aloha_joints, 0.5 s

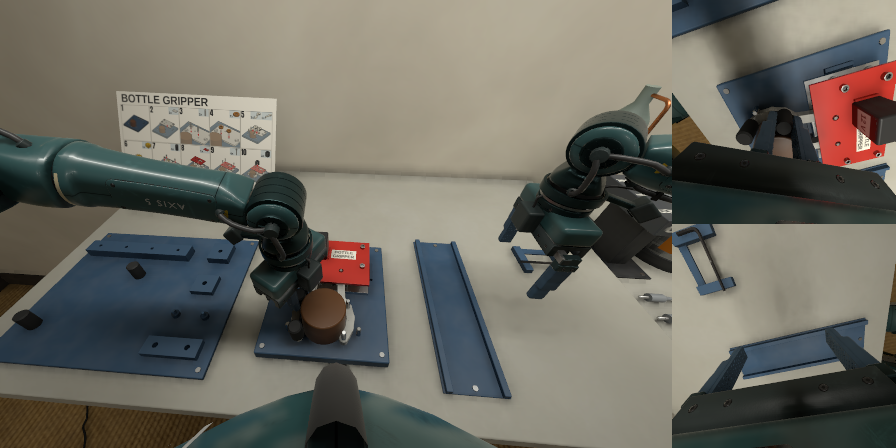R joints 95 69 -91 115 -87 93 -39, 399 -310 937, 0 0 -100, -100 9 0, 110. L joints 98 29 -104 119 -93 77 -33, 364 63 885, 7 -2 -100, 83 -56 7, 21. Torso joints 344. Base. Head 0 42. Camera 111 0 1279, 74 0 -67, 0 -100 0
[1.717, 0.498, -1.815, 2.085, -1.616, 1.337, -0.579, 0.19, 1.654, 1.208, -1.585, 2.009, -1.515, 1.617, -0.677, 1.00, 0.344, 0.000, 0.000, 0.000, 0.001, 0.733]

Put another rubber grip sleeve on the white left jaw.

[1.744, 0.499, -1.818, 2.089, -1.589, 1.336, -0.580, 0.00, 1.657, 1.209, -1.584, 2.011, -1.513, 1.620, -0.676, 1.00, 0.344, 0.000, 0.000, 0.000, -0.002, 0.733]
